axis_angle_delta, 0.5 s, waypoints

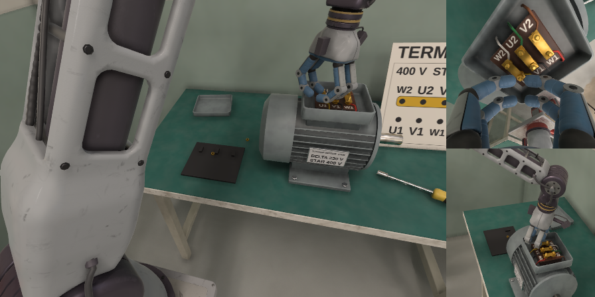R 792 -288 234, -11 8 -99, -67 -74 1, 12, tips 19 -14 131, 18 14 131, -18 14 131, -18 -13 131. Base. Camera 275 -215 535, 70 23 -68, 25 -96 -7

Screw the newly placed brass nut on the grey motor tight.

position: -0.4 -1.6 -0.1; rotation: -0.18 0.06 0.98 55.0; gripper: 1.2; thumb: 0.0 0.0 0.0; middle: 0.0 0.0 0.0; ring: 0.0 0.0 0.0
base: 0.0 0.0 0.0
